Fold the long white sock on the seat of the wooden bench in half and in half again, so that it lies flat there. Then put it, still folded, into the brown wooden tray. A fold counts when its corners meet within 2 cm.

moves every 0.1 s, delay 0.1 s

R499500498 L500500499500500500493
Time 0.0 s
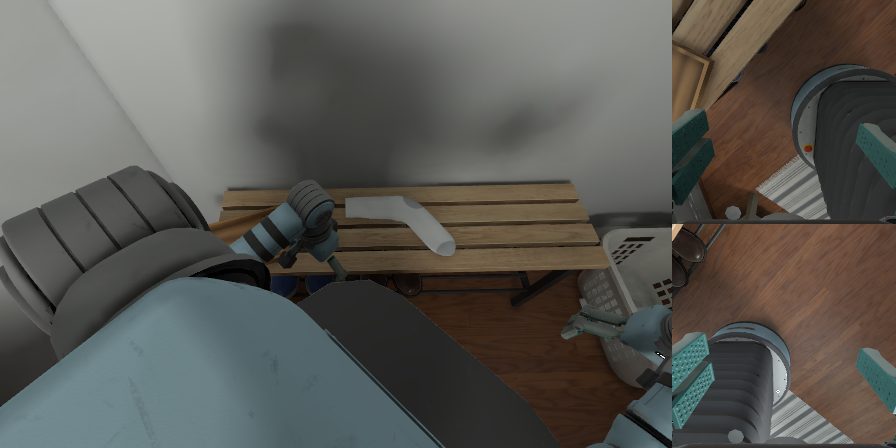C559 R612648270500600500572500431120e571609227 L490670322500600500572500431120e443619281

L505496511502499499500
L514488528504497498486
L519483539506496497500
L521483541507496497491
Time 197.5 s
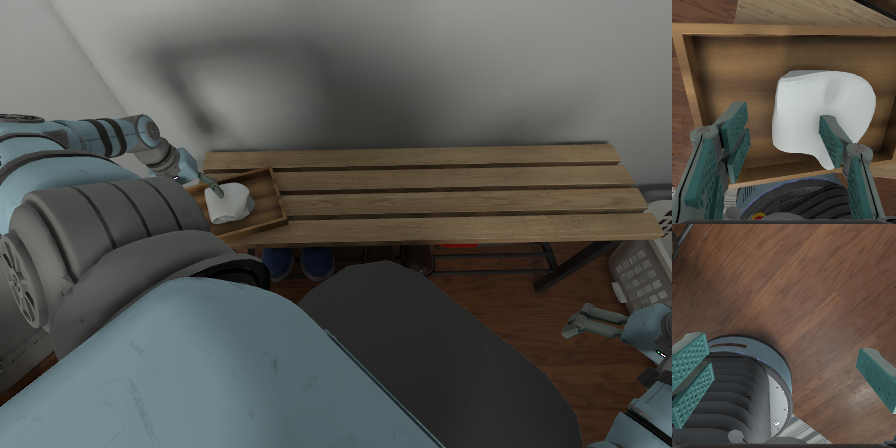C559 R612648270500600500572500431120e572609228 L420666363517598506593482532064e409574310

L517479503496501508500
L516480504496501508500
L509487501498500505500
L503494498
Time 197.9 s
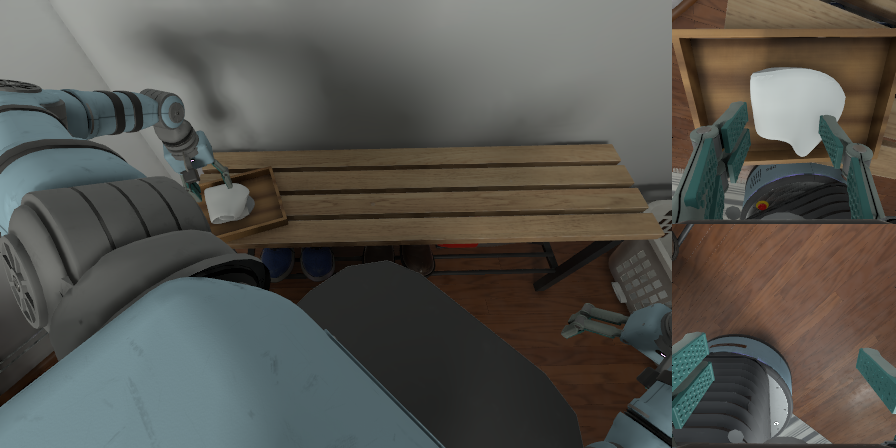C560 R612648270500600500572500431120e571609227 L427659366505600501595495532064e410567315

hold
hold
hold
hold
hold
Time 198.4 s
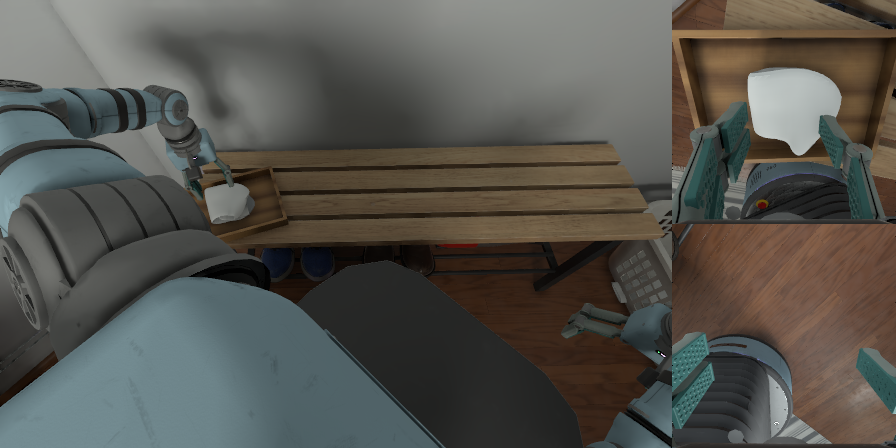C560 R612648270500600500573500431120e571609227 L427659366504600501595495532064e410567316

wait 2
L506505491501506499514
L512514486501511497525
L513517485501512497500
L512517487501511497516
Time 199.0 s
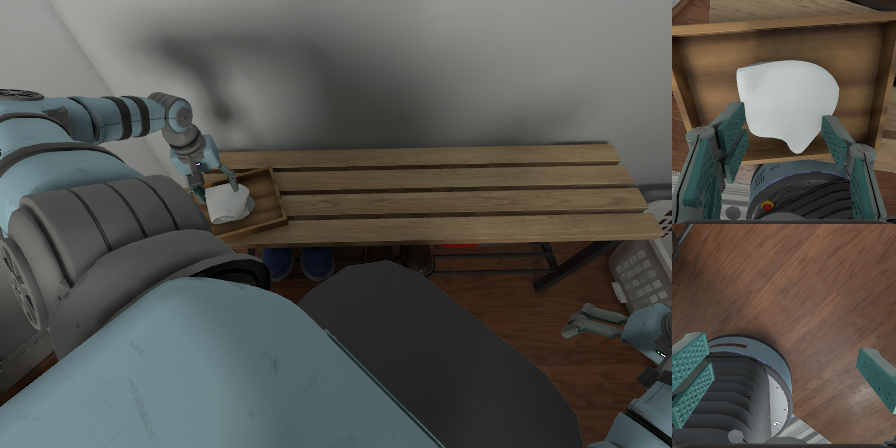C560 R612648270500600500572500431120e571609227 L430662364506600501597494524075e410571314

L507516492501507498500
L503515495501503499500
L501514497501501499500
L500515498
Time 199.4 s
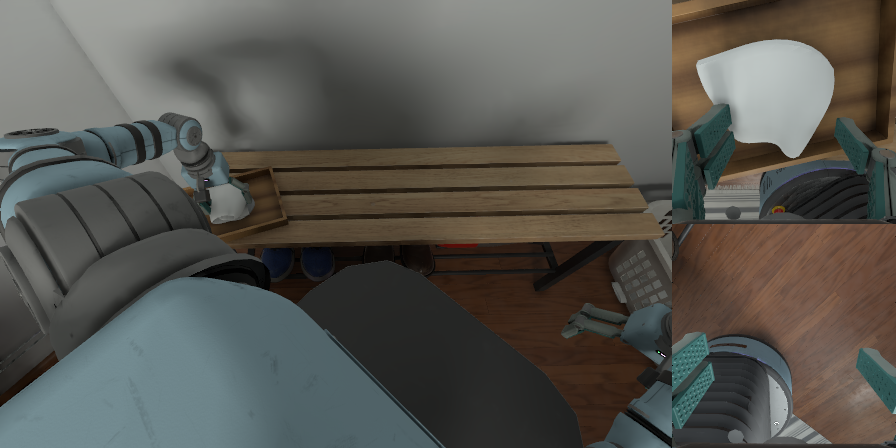C560 R612648270500600500572500431120e571609227 L434670361509600501599491513090e412580310

L499515498
L499514498501500500489
L496507498
L494501497500499499480
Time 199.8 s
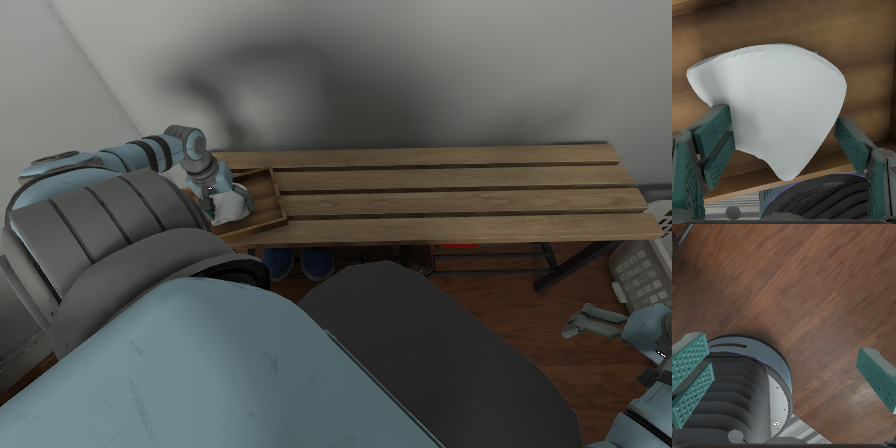C559 R612648270500600500572500431120e571609228 L434676361510599501599490512088e415588308

L493501497500499498500
L494501498
L496503498500500502500
L498505498499500506500
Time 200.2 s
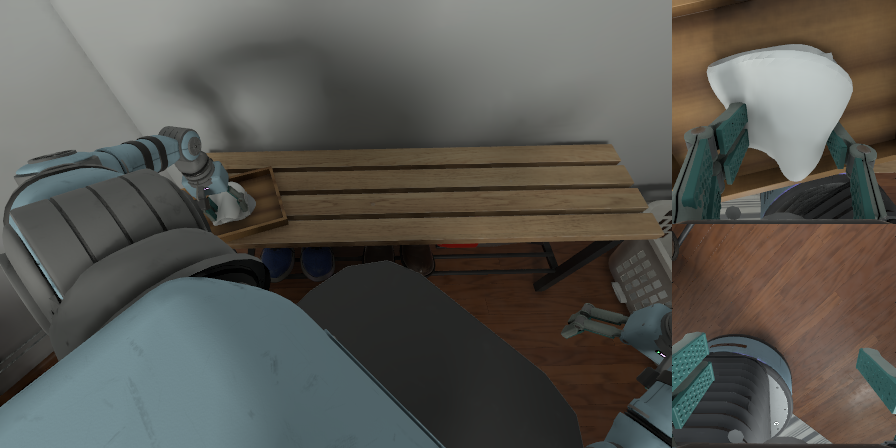C559 R612648271500600500572500431120e571609228 L431676361511599501599489512068e414587308

L500505498499500507500
L500504498500500506500
L500503498500500504500
hold
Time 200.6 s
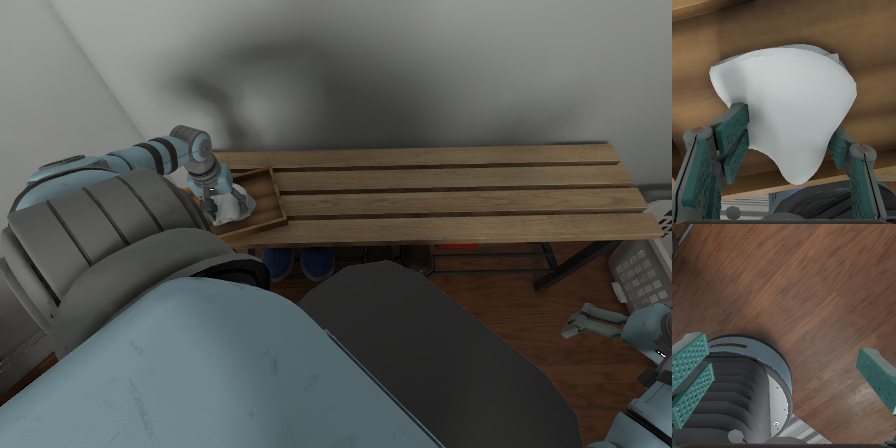C559 R612648271500600500573500431120e571609228 L431677361501600501599499512068e416589308

L499503498
hold
L499502498500500499503
L500502498
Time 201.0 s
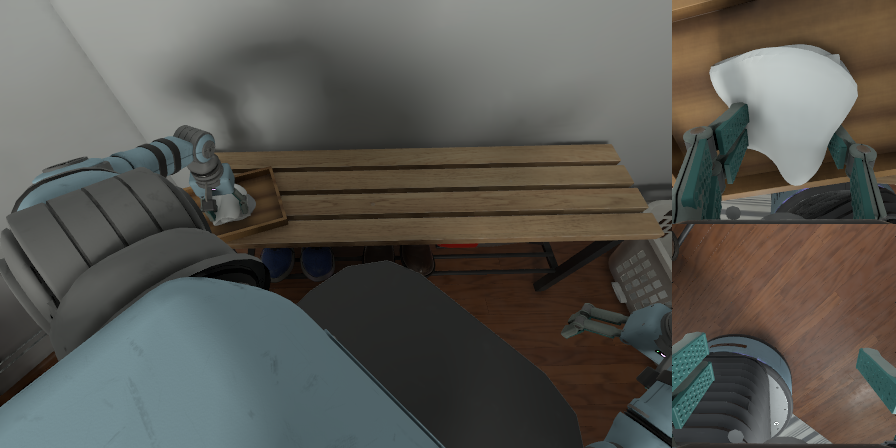C559 R612648271500600500573500431120e571609228 L431677361499600500599501512068e417590308

L500502498500500500506
L501502498
L502502498500499499503
hold
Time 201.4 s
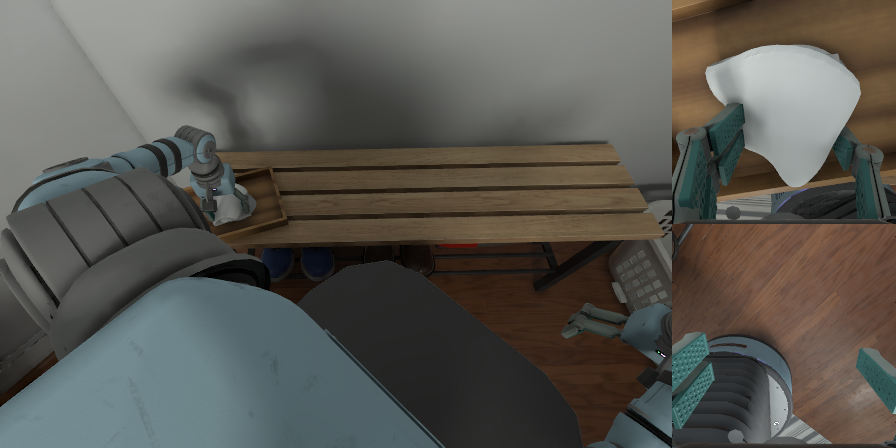C559 R612648271500600500572500431120e571609228 L432677361499600500599501512075e417590308

L501502499
hold
hold
hold
